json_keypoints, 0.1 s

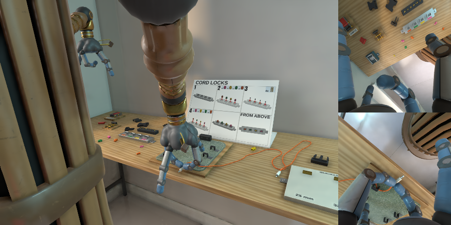R 305 -213 23, 11 -3 -99, 30 95 1, 1, tips 0 -10 162, 129 0 170, 0 10 162, -129 0 170. L 577 341 344, 0 0 -100, 0 -100 0, 195, tips 0 110 179, 144 0 159, 0 -110 179, 26 0 114. Base. Camera -325 -431 419, 89 36 -27, 36 -93 -8
{"right": {"points": [292.0, -209.3, 142.8, 301.7, -222.3, 23.4, 307.9, -202.8, 23.6], "thumb": [0.0, -9.7, 162.1], "index": [129.1, 0.0, 169.9], "middle": [0.1, 10.4, 162.3], "ring": [-129.1, -0.2, 169.8]}, "left": {"points": [577.7, 341.1, 463.8, 577.5, 233.3, 343.9, 577.5, 448.7, 343.7], "thumb": [0.0, 110.0, 178.8], "index": [144.4, 0.0, 159.1], "middle": [0.0, -109.9, 178.8], "ring": [26.0, 0.0, 113.9]}, "base": [0.0, 0.0, 0.000]}

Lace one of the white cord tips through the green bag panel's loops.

{"right": {"points": [299.9, -209.0, 151.6, 305.2, -221.3, 32.0, 312.2, -202.5, 32.0], "thumb": [0.0, -8.0, 160.5], "index": [129.2, 0.0, 169.4], "middle": [-0.5, 8.3, 161.1], "ring": [-128.9, -0.2, 169.9]}, "left": {"points": [577.6, 341.2, 463.8, 577.5, 233.3, 343.9, 577.4, 448.7, 343.7], "thumb": [0.0, 109.8, 178.8], "index": [146.4, 0.0, 157.6], "ring": [26.1, 0.0, 113.6]}, "base": [0.0, 0.1, 0.000]}
